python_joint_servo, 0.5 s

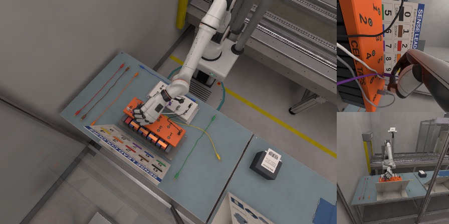R joints -2 18 117 69 -35 -96, 724 -118 165, 30 -74 -60, 95 31 8, 0, tips 24 52 155, 26 76 157, 9 62 100, -14 57 90, -30 56 81. Torso joints 525. Base. Camera 942 165 1113, -32 -14 -94, -54 84 5
arm.servo_j([-0.038, 0.307, 2.043, 1.207, -0.612, -1.670])
arm.gripper.move(0.000)
arm.move_thumb(0.024, 0.052, 0.155)
arm.move_index(0.026, 0.076, 0.157)
arm.move_middle(0.009, 0.062, 0.100)
arm.move_ring(-0.014, 0.057, 0.090)
arm.move_little(-0.030, 0.056, 0.081)
torso.move(0.525)
base.move(0.000, 0.000, 0.000)

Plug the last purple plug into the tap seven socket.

arm.servo_j([-0.038, 0.310, 2.042, 1.203, -0.613, -1.665])
arm.move_thumb(0.025, 0.063, 0.150)
arm.move_index(0.028, 0.066, 0.152)
arm.move_middle(0.009, 0.062, 0.092)
arm.move_ring(-0.014, 0.058, 0.082)
arm.move_little(-0.030, 0.058, 0.074)
